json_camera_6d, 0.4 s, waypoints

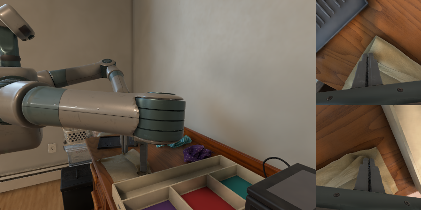R -59 261 756, -2 98 17, -15 17 -97, 2. L -167 230 922, -2 98 18, 95 8 -31, 2. Base. Camera 423, 2 -98 -18
{"right": {"position": [-0.059, 0.261, 0.756], "rotation": [0.989, 0.044, -0.144, -0.150, 0.170, -0.974], "gripper": 0.002}, "left": {"position": [-0.167, 0.230, 0.922], "rotation": [0.315, -0.170, 0.934, 0.949, 0.075, -0.306], "gripper": 0.002}, "base": [0.000, 0.000, 0.000]}

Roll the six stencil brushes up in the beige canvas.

{"right": {"position": [-0.059, 0.261, 0.756], "rotation": [0.989, 0.044, -0.145, -0.150, 0.170, -0.974], "gripper": 0.016}, "left": {"position": [-0.167, 0.230, 0.923], "rotation": [0.315, -0.170, 0.934, 0.949, 0.075, -0.306], "gripper": 0.016}, "base": [0.000, 0.000, 0.000]}
